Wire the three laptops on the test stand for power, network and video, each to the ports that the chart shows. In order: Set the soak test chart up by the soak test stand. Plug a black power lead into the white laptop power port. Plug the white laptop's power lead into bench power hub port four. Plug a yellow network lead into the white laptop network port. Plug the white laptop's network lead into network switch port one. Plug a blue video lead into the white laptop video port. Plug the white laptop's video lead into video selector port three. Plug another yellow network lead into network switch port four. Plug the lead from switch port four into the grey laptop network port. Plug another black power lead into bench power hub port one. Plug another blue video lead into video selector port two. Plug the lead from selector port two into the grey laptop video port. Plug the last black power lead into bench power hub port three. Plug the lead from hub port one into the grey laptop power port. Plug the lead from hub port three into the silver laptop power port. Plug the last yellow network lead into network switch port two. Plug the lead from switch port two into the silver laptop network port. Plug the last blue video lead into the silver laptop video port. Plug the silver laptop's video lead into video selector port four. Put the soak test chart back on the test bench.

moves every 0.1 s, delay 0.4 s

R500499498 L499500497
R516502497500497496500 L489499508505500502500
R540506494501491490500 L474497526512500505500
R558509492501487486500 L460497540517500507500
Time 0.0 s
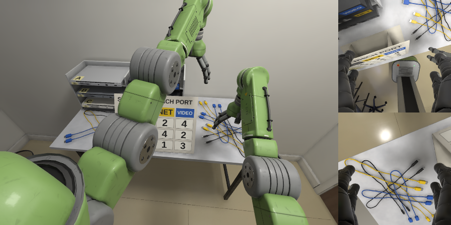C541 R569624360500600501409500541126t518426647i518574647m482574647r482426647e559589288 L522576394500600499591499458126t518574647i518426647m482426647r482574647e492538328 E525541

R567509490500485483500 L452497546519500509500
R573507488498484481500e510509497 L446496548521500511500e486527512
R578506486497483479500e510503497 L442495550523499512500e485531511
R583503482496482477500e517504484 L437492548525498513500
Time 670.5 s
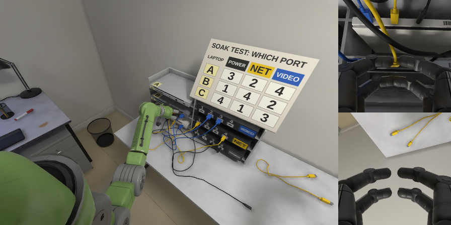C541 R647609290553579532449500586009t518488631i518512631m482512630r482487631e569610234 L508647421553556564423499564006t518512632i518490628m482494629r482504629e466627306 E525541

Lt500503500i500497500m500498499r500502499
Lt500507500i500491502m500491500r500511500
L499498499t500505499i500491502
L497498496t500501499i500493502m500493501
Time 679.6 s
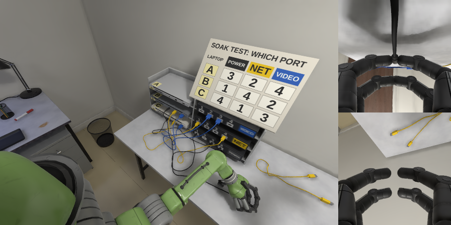C541 R646609290553579532449500586009t518488631i518512631m482512630r482487631e568610234 L588672299564561454559499581005t519510630i518489630m482494629r482505630e486635281 E525541

L478483504500491500500t500491495i500514492r500487492
L470478510500487500500t500490494i500515491m500514492r500486491
L463474517500483500500t500488493i500518489m500516490r500483489
L459474521500480501500t500487491i500521486m500518487r500481486
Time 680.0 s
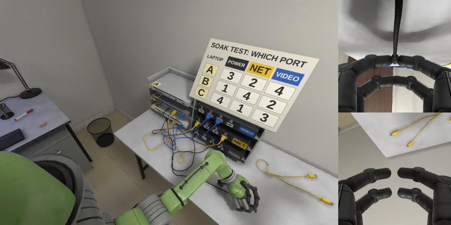C541 R646609290553579532449500586009t518488631i518512631m482512630r482487631e568610234 L587672298564561454559500581005t519510630i518489630m482494629r482505630e485636280 E525541

L457475524500479501500t500485490i500523484m500521485r500479484
L458476525500480500500t500483488i500525481m500523482r500477481
L461478528500481500500t500482487i500527478m500525480r500475479
L463480533500483501500i500528478
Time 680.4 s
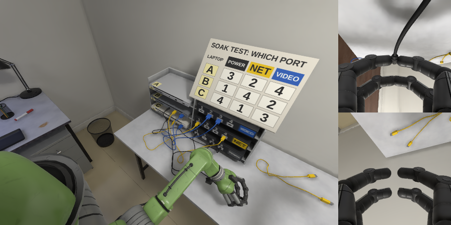C541 R646609290553579532449500586009t518488631i518512631m482512630r482487631e568610234 L573662305573562470539499592005t518510630i518489631m482494629r482505630e474637273 E525541

L465483538500485501500
L466486542500487500500
L466486542500487500500
L466485542500487501500
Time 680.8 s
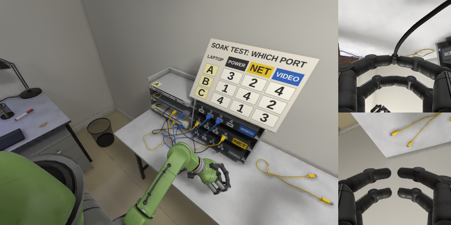C541 R646609290553579532449500586009t518488631i518512631m482512630r482487631e569610234 L556652317578562492511499599005t518510630i518489631m482495629r482505630e463637264 E525541

L466484542500487501500
L466485542501487501500
L466486542501487500500
L466485542500487500500
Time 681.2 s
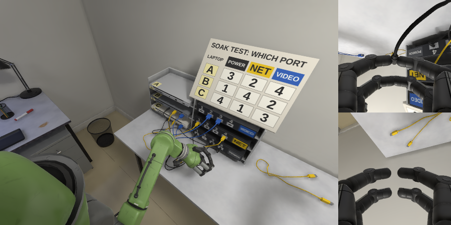C541 R646609290553579532449500586009t518488631i518512631m482512630r482487631e568610234 L544647333578562505494500600005t518510630i518489631m482495629r482505630e462635265 E525541

L466486541500486501500
L466486541500486501500
L465486541500487501500
L465486542501487501500
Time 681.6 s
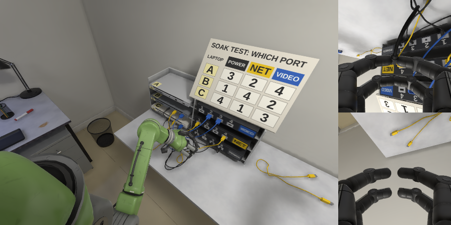C541 R646609290553579532449500586009t518488631i518512631m482512630r482487631e568610234 L528640354575563521473500596005t518510631i518489631m482495629r482505630e462633271 E525541

L465486542501486500500
L466486542500486500500
L466486542500487501500
L466485542501487501500
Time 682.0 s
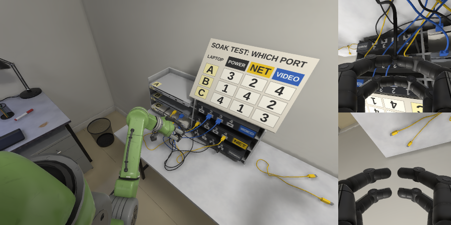C541 R646609290553579532449500586009t518488631i518512631m482512630r482487631e568610234 L513634372569564534455500590005t518510631i518489631m482495629r482505630e462630281 E525541

L466484542501486500500
L468486542501486500500
L477491541501488500500
L489498538501491500500
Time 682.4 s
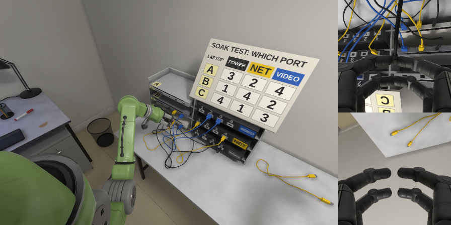C541 R646609290553579532449500586009t518488631i518512631m482512630r482487631e569610234 L498628391561564546440500580005t518510631i518489631m482495629r482505630e460626292 E525541

L503507535502494500500
L514513531502497499500
L517513523502498499500
L513508513
